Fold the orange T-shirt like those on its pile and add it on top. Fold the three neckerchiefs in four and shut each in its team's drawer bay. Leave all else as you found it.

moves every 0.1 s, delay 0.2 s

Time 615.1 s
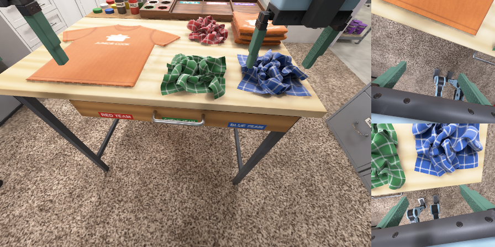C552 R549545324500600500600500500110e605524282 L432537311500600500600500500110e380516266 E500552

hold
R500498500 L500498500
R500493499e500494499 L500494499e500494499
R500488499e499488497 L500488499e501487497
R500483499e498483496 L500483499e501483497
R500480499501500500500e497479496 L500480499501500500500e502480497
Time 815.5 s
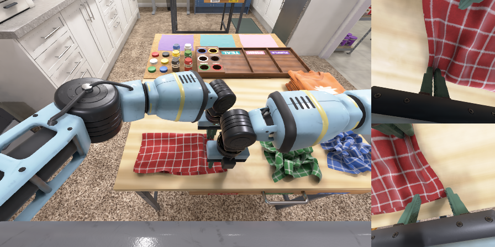C553 R530626299498600500600502501054e604547291 L525628330501600500400501499005e457554297 E500553

hold
hold
R499504502
R499508504
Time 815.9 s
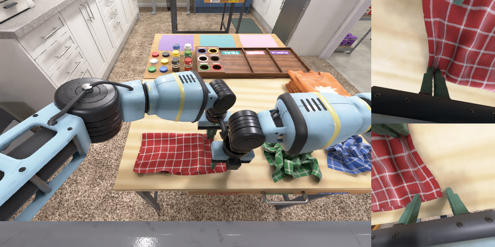C553 R532626299495600500600505501054e607547290 L525628330501600500400501499005e457554297 E500553

R499508503
R499506502500500500496
R499503502
R498503502500500501492
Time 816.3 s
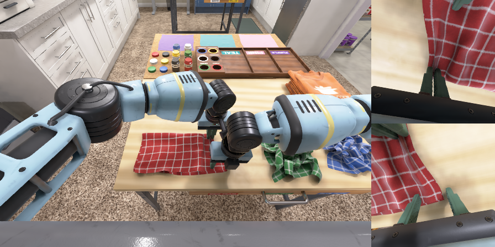C553 R531628299495600500600505501054e606548290 L525628330501600500400501499005e457554297 E500553

R496502502500499502500
R496502502500499503495
R496502502
R495503501500500503495
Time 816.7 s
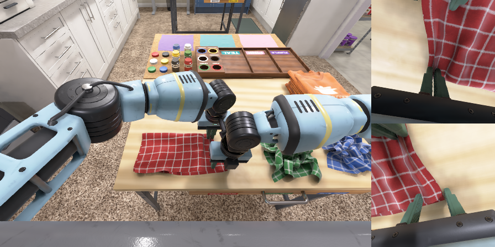C553 R531628300496600499600504501047e606548290 L525628330501600500400501499005e457554298 E500553

R495503501
R495503501500500502495
R494503501500499503500
R494502501500499503494
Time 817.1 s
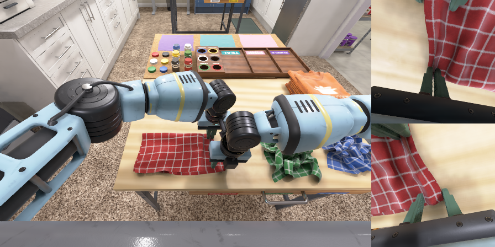C553 R530628300494600500600506501040e606549290 L525628330501600500400501499005e457554298 E500553

R494503500500500503500
R495503500500500503495
R494502500
R495502500500500503493
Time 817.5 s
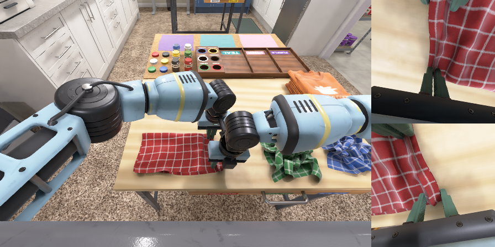C553 R529628300493600500600507501032e606549290 L525628330501600500400501499005e457554298 E500553

R495502500
R496502500500500502494
R496502500500500503500
R497502500500500503494
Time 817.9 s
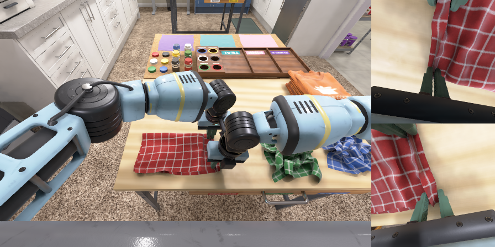C553 R527628300490600500600510501016e605550290 L525628330501600500400501499005e457554297 E500553

R496503501
R496503501500500502495
R495503501
R497503500500500502500
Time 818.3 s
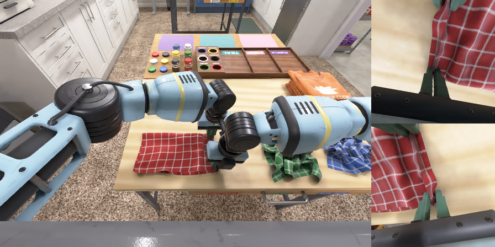C553 R526628300488599500599512501009e606550290 L525628330501600500400501499005e457554298 E500553

R496504500
R496504500499500502500
hold
hold
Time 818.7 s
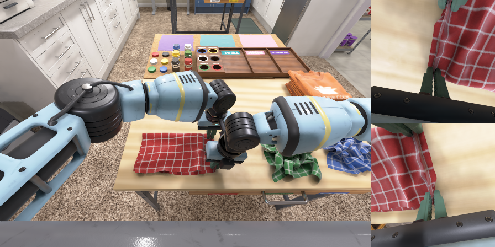C553 R525628300486599500599514501008e606551290 L525628330501600500400501499005e457554298 E500553

R495493500500500499500e494492504 L496493500
R493481499500500496500 L493482499
R490475500500500494495 L491475500500500500495e489482505
R488477499500500493500 L490476499e488483504
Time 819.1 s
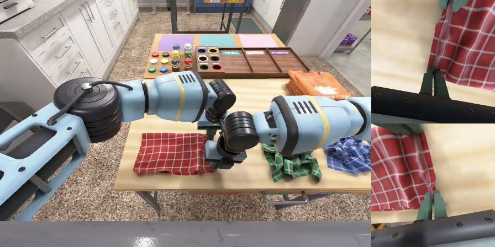C553 R524627299487599499599513501006e605550291 L524627329500600500400500499005e456553298 E500553

R486479499500500493500 L487478500e484485504
R484481500500500493500 L484480500e482486504
R481483499 L479482499
R476481500 L475481500
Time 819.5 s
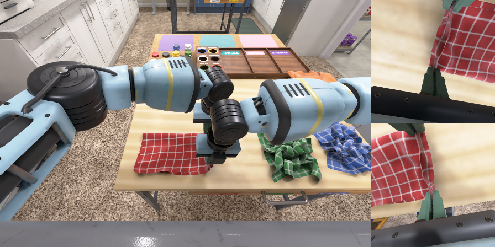C553 R519617299496600500600504501004e596543295 L519617329500600501400500499003e450546299 E500553

R472483499 L471484500
R468485499 L468486501
R467489498e468493506 L465490500
R466493498e466494505 L465495499
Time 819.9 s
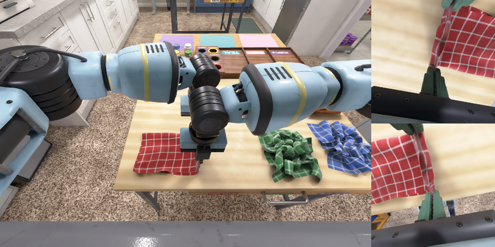C553 R509609299500600500600500501004e585539299 L509609329500600501400500499003e438541300 E500553

R466500497 L466501500
R466506497 L466507499
R465509498 L467509500e471501494
R465513497 L468514499e474502494
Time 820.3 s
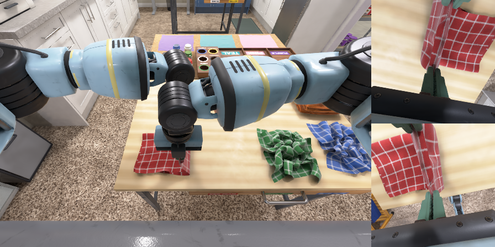C553 R495607298500600500600500501004e570538301 L494607329501600500400501499003e424539299 E500553

R470515498 L471515499
R475514498e474507497 L475515499
R480514498 L481513499
R483514498 L484512499
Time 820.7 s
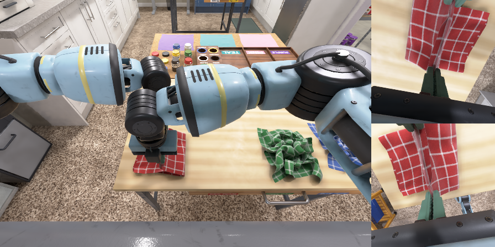C553 R479612297500600500600500501004e553542301 L479612328501600500400501499003e410540295 E500553

R486515499 L486512499
R487513500 L486511500
R489513500 L488514500
R491514501 L491515500
